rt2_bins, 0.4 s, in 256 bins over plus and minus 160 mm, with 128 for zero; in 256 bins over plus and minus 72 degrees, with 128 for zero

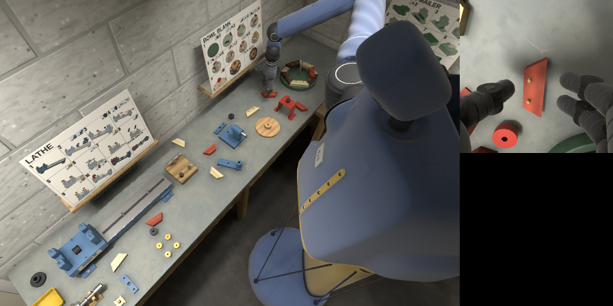R 249 -841 917, 0 0 -100, 14 -99 0, 51, tips 0 -37 177, 15 36 178, -15 36 178. Base. Camera 371 380 2106, 4 -53 -84, -100 -8 0

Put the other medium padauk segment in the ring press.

0 130 129 104 128 128 128 174 128 129 128 128 126 128 128 127 128 128 128 128
